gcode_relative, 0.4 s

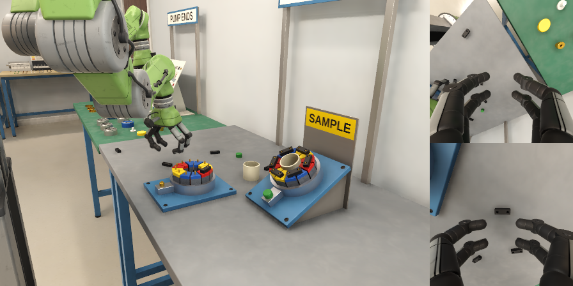R 358 207 927, 11 6 -99, -56 83 -1, 44, tips 18 -30 131, 18 30 130, -18 31 131, -18 -31 131. L 386 461 1079, 11 -9 -99, 64 77 0, 40, tips 19 28 146, 18 -28 146, -18 -27 146, -18 28 147. Base. Camera 13 -710 1263, 46 83 -31, 87 -49 -1

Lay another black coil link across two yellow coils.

T1 G91 G1 X-0.9 Y2.3 Z-10.4 A0.1 B0.2 C-1.4 S44.5
T2 G91 G1 X-0.2 Y-0.5 Z0.3 A0.0 B0.0 C0.0 S40.5
